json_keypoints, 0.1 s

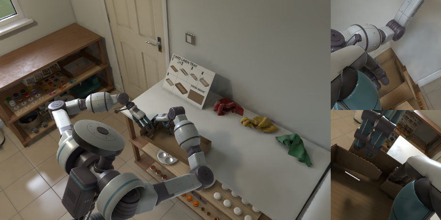R 688 177 821, 1 2 -100, -12 99 2, 119, tips 22 -10 152, 30 130 154, 6 130 154. L 579 240 873, 5 -42 -91, -10 90 -42, 56, tips 21 -20 153, 30 -96 155, 6 -96 154. Base. Camera -144 -809 2293, 47 53 -71, 71 -70 -6
{"right": {"points": [686.4, 174.0, 940.7, 695.8, 107.9, 819.2, 679.2, 245.8, 822.3], "thumb": [21.8, -9.9, 152.2], "index": [30.2, 129.7, 153.5], "middle": [5.8, 130.3, 154.4]}, "left": {"points": [573.4, 290.2, 982.2, 575.4, 274.0, 857.4, 583.2, 205.7, 889.4], "thumb": [21.4, -19.8, 153.2], "index": [29.6, -95.8, 154.7], "middle": [5.7, -96.3, 154.4]}, "base": [0.0, 0.0, 0.000]}

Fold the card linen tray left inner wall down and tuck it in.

{"right": {"points": [687.8, 179.1, 926.3, 696.1, 108.2, 807.9, 679.9, 244.4, 804.7], "thumb": [21.8, -7.3, 152.9], "index": [30.1, 128.9, 153.6], "middle": [3.9, 128.7, 156.2]}, "left": {"points": [575.4, 290.9, 980.3, 577.3, 272.7, 856.4, 584.8, 207.9, 887.0], "thumb": [21.4, -22.8, 153.2], "index": [29.5, -96.0, 154.7], "middle": [5.7, -96.7, 154.4]}, "base": [0.0, 0.1, 0.000]}
